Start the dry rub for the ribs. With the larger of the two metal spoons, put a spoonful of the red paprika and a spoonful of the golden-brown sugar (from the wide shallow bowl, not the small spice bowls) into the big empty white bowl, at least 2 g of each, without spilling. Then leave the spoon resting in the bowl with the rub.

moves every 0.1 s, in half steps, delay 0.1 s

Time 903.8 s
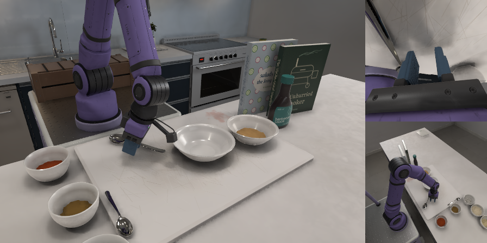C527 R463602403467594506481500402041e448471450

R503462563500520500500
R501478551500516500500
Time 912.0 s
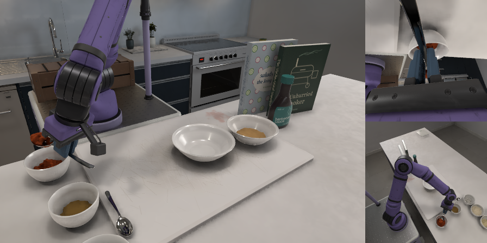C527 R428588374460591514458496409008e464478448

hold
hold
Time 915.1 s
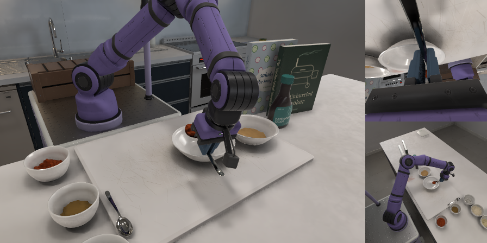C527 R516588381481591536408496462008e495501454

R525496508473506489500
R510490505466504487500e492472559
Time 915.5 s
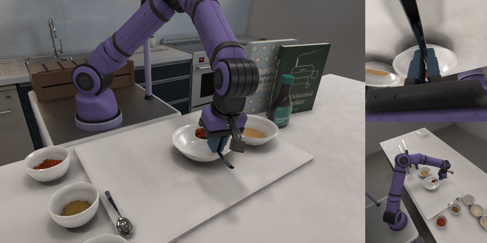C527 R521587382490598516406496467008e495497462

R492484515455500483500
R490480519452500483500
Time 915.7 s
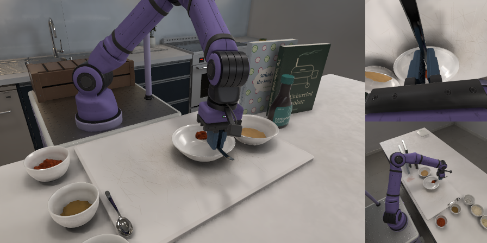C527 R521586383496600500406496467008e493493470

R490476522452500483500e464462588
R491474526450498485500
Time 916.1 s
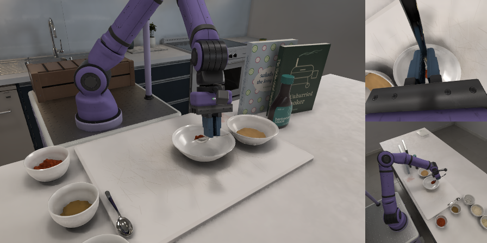C527 R519581388510591460405497469008e482483493

R487478534448500481500
R486476536448500481500
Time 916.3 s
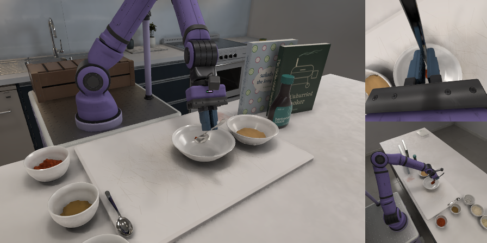C527 R518579392517581443405498469008e478480501

R484476537448500481500
R483478538449500483500
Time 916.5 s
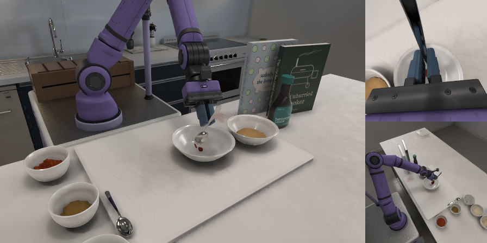C527 R517577394521571432405499469008e476480504

R485482539453500485500
R487486534459500485500
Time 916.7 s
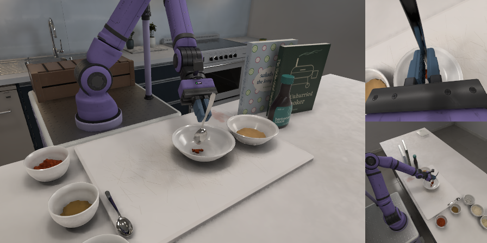C527 R515575399525556421405499470008e473479511

R491492526468500487500e505510522
R494494515479500494500e504504505
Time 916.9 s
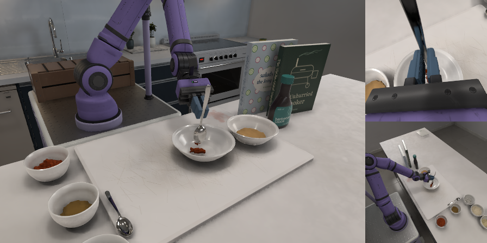C527 R514574402527542414405500470008e473481516

R496496508490500498500
hold
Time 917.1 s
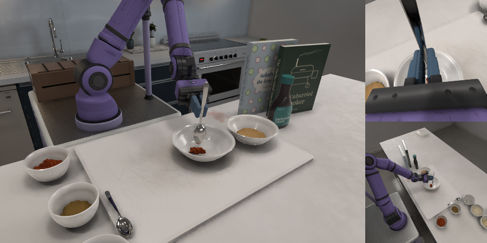C527 R514573403528536411405499470008e473481516

R498498501
hold
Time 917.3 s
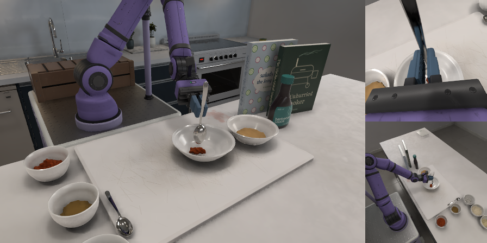C527 R514573403528536411405500470008e473481516

hold
hold
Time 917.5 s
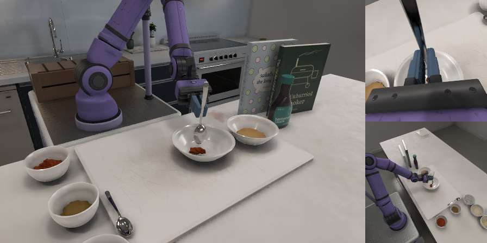C527 R514573403528536411405500470008e474481516

Re496494493
Re486484475
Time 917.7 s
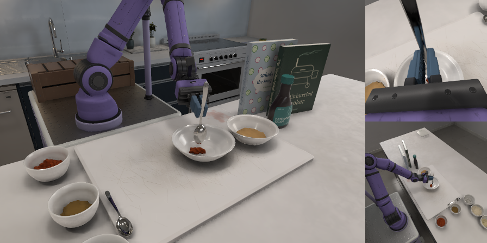C527 R514573403528536411405500470008e473481516

Re478476461
Re475474455
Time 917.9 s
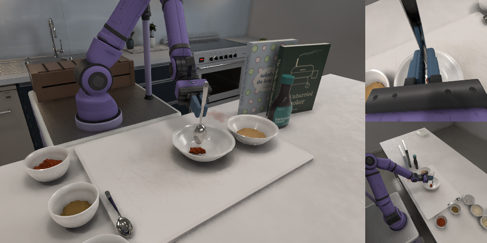C527 R514573403528536411405500470008e472480514

Re474474454
R498498501e476476453
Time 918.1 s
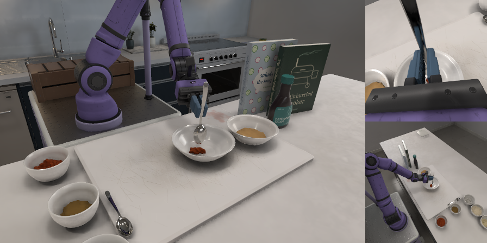C527 R514573403528536411405500470008e470477509

Re476478453
Re477482457
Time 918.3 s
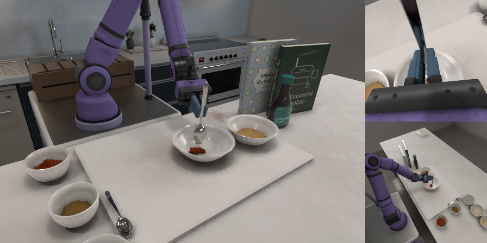C527 R514573403528536411405500470008e467474504

Re478484458
Re478486458
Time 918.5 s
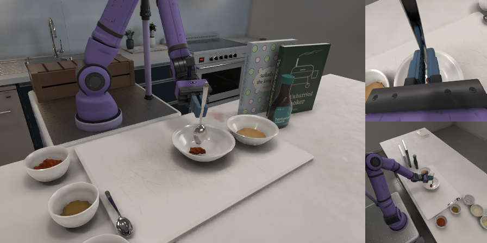C527 R514573403528536411405500470008e464472500

Re479486460
Re480488461
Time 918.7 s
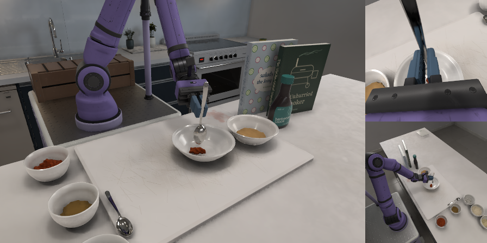C527 R514573403528536411405500470008e461470493

Re482490463
Re484492466
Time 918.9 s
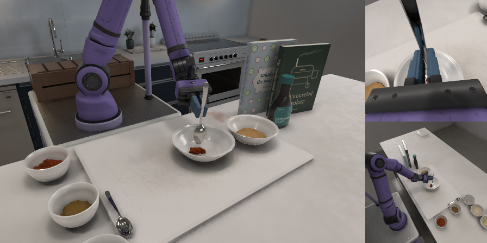C527 R514573403528536411405500470008e460469491

Re486494468
Re486494468
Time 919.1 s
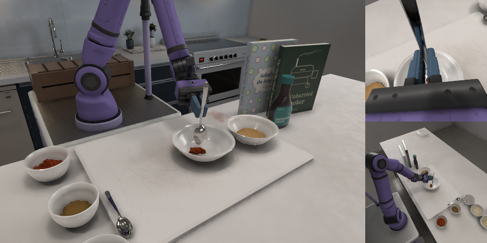C527 R514573403528536411405500470008e458468487

Re485494470
Re487496472
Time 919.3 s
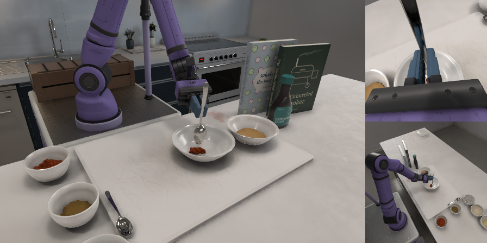C527 R514573403528536411405499470008e456467482

Re487496472
Re488498473
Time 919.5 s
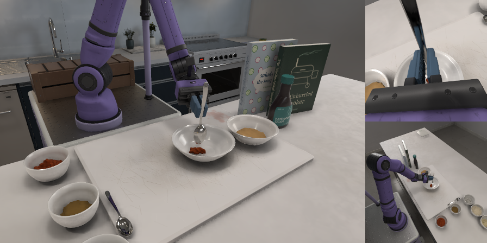C527 R514573403528536411405500470008e455467481

Re488498473
Re488498473
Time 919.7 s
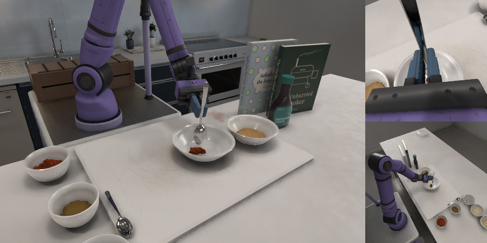C527 R514573403528536411405500470008e454467478

Re489498475
Re489498475
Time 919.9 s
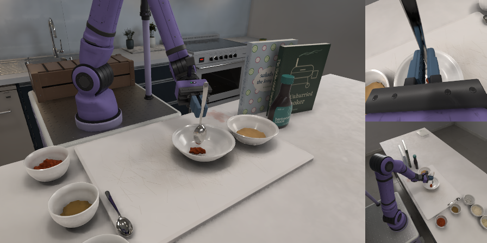C527 R514573403528536411405500470008e452467474

Re489500475
Re491500477
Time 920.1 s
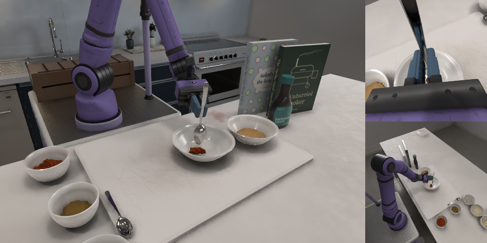C527 R514573403528536411405500470008e451466472

Re491500477
Re489500475
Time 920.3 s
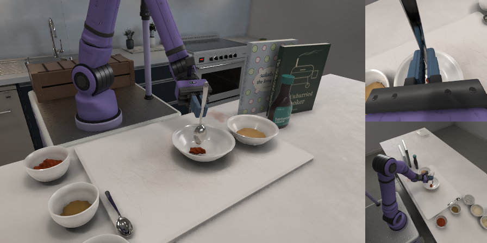C527 R514573403528536411405500470008e450466470

Re489500475
Re489502475
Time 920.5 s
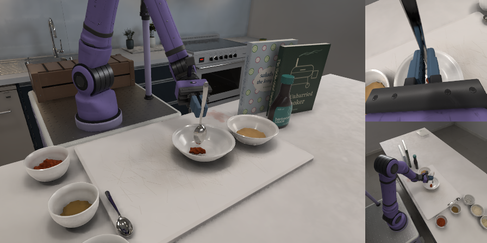C527 R514573403528536411405500470008e449466467

Re491502474
Re491502474
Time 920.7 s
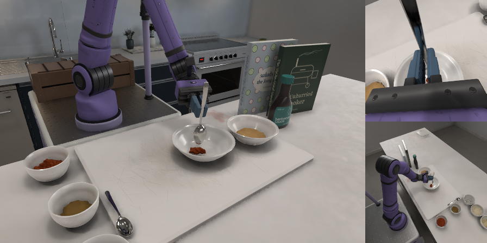C527 R514573403528536411405500470008e448467465

Re489502475
Re490504472
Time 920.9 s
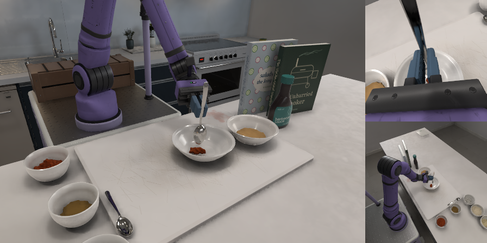C527 R514573403528536411405500470008e447467462

Re490504472
Re490504472
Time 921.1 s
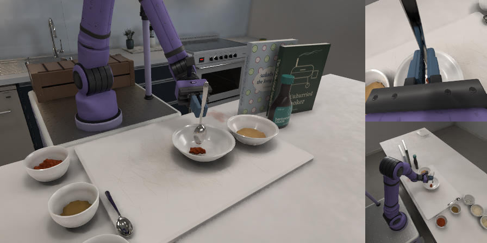C527 R514573403528536411405500470008e445467459

Re490506469
Re488506468
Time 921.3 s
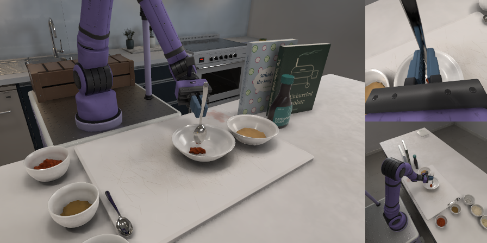C527 R514573403528536411405500470008e444467456

Re487508466
Re487508463
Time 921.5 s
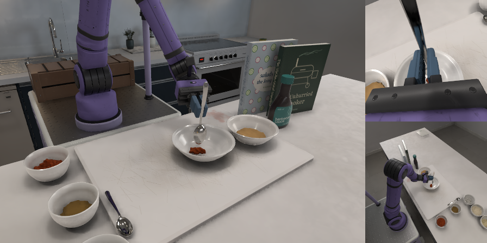C527 R514573403528536411405500470008e443468453

Re488510461
Re488512461
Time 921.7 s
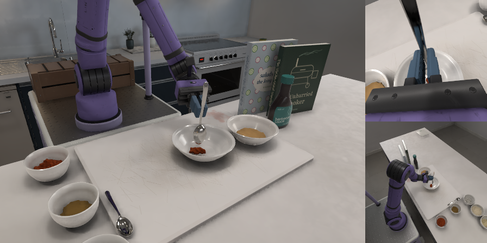C527 R514573403528536411405500470008e441469449

Re485512460
R499490498504500502500
